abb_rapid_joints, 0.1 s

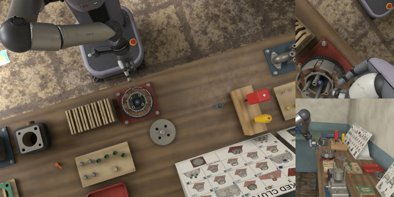R joints 130 10 61 127 -109 -61 -54, 431 62 134, 96 2 -28, -27 14 -95, 1, tips 13 29 104, 14 50 105, 6 37 60, -8 34 55. Torso joints 698. Base. Camera 630 71 1122, -11 3 -99, 30 96 0
MoveAbsJ [130.3,10.4,60.8,126.6,-108.7,-60.6,-53.7], vmax, fine, tool0;
g_MoveTo 1.3;
Set_thumb [13.2,29.2,104.2];
Set_index [13.8,49.5,105.1];
Set_middle [5.6,36.8,59.7];
Set_ring [-8.0,34.0,54.7];
Set_torso [697.7];
Set_base [0.0,0.0,0.0];

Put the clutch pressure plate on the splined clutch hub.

MoveAbsJ [130.5,10.5,61.0,126.6,-108.2,-60.7,-54.0], vmax, fine, tool0;
g_MoveTo 1.6;
Set_thumb [13.1,29.1,104.1];
Set_index [13.7,49.6,105.6];
Set_middle [5.6,36.8,62.2];
Set_ring [-8.0,34.0,55.5];
Set_base [0.1,0.0,0.0];
